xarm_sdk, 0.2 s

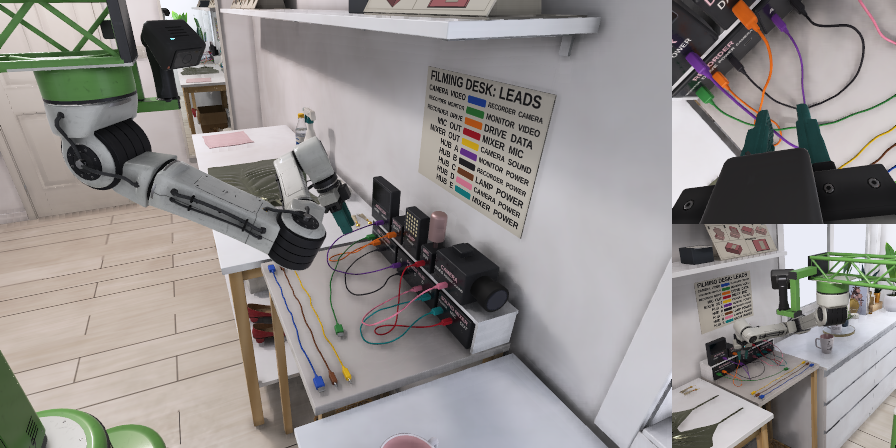R 841 108 949, 36 -22 -91, -52 -85 0, 27. Base. Camera 473 -799 1492, 30 82 -48, 94 -35 -1
arm.set_servo_cartesian([841.3, 108.0, 949.1, -179.9, -25.2, -31.5])
arm.set_gripper_position(242)
base.move(0.0, 0.0, 0.0)

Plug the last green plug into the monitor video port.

arm.set_servo_cartesian([825.4, 81.6, 949.7, -179.9, -25.1, -39.5])
